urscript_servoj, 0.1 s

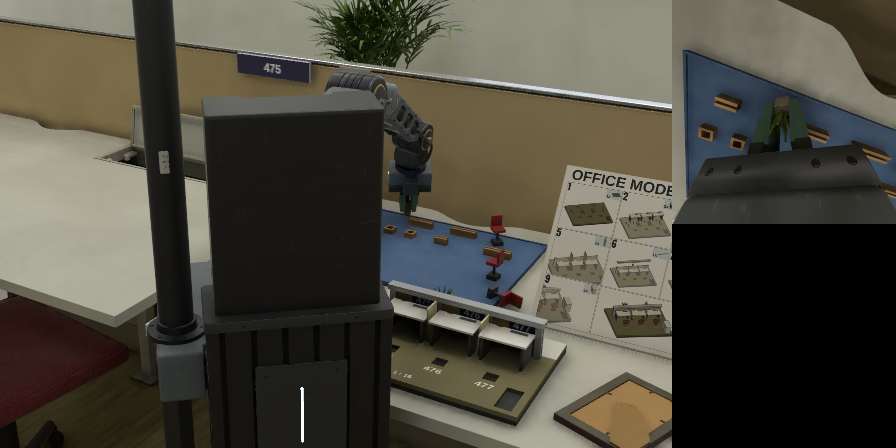R joints 35 69 54 10 43 148, 607 -361 50, 28 -5 -96, -17 -99 0, 15. Torso joints 489. Base. Camera -1267 136 812, 91 -16 -39, -17 -99 0
servoj([0.6184, 1.2060, 0.9359, 0.1816, 0.7510, 2.5754])
rq_move(214)
set_torso([0.489])
set_base([0.000, 0.000, 0.0000])

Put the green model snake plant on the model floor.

servoj([0.6253, 1.1564, 0.9862, 0.1742, 0.7437, 2.4805])
rq_move(255)
set_base([0.000, 0.000, 0.0001])
